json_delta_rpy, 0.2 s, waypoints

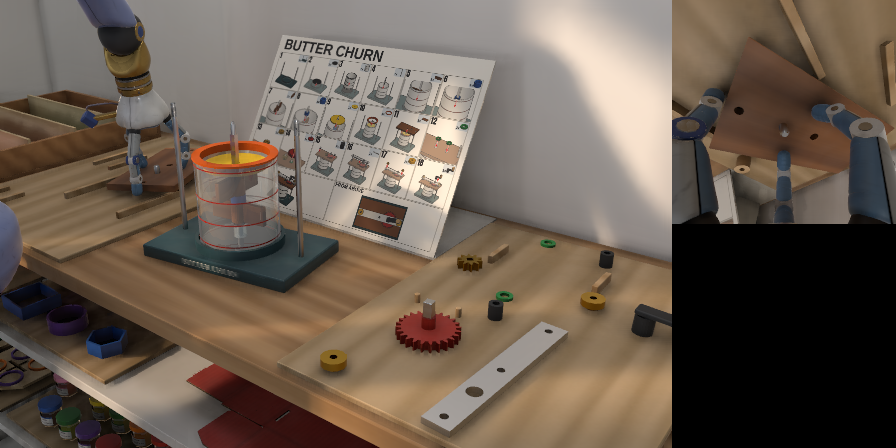R 561 129 40, 17 3 -98, 88 44 17, 96, tips 0 -80 147, 38 22 147, -38 22 147. Base. Camera -220 -955 475, 70 59 -39, 64 -77 -1

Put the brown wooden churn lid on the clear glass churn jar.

{"arm": {"grip": 0.63, "thumb": {"thumb_x": 0.0, "thumb_y": 0.2, "thumb_z": 0.1}, "index": {"index_x": -4.0, "index_y": -3.0, "index_z": 0.0}, "middle": {"middle_x": 4.5, "middle_y": -2.5, "middle_z": 0.0}}}
